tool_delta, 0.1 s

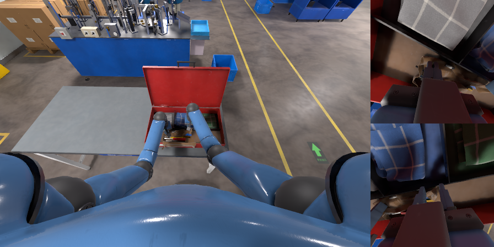R 46 814 472, 1 100 0, 100 -1 -6, 36. L -140 837 441, 5 100 7, 95 -7 31, 2. Base. Head 0 58. Camera 1671, 0 85 53, 100 0 0

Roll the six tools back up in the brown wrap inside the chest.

R500500503 L500500500500500500499 B500500500
